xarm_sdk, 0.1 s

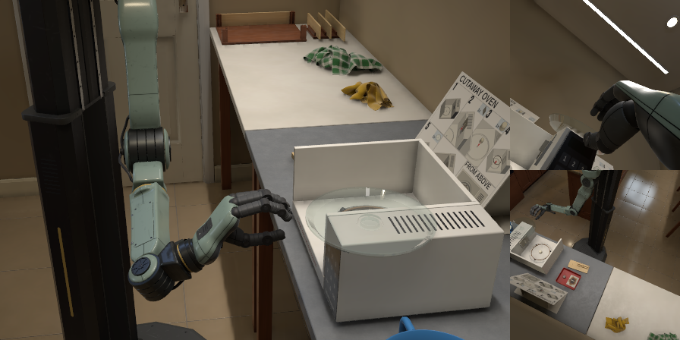R 487 -297 155, 89 43 -14, 12 8 99, 38, tips 19 27 148, 27 84 150, 5 85 150, -16 86 146. Base. Camera 756 -1355 821, -25 85 -45, 96 29 0
arm.set_servo_cartesian([486.6, -296.9, 155.3, 98.3, 1.0, 115.7])
arm.set_gripper_position(282)
arm.move_thumb(19.5, 27.5, 148.4)
arm.move_index(27.2, 84.5, 149.6)
arm.move_middle(4.7, 85.0, 149.9)
arm.move_ring(-16.3, 85.7, 145.6)
base.move(0.0, 0.0, 0.0)

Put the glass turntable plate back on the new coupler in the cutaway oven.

arm.set_servo_cartesian([509.0, -308.0, 154.7, 93.8, 0.1, 115.3])
arm.move_thumb(19.7, 27.7, 148.4)
arm.move_index(27.1, 83.8, 149.6)
arm.move_middle(4.8, 84.3, 149.9)
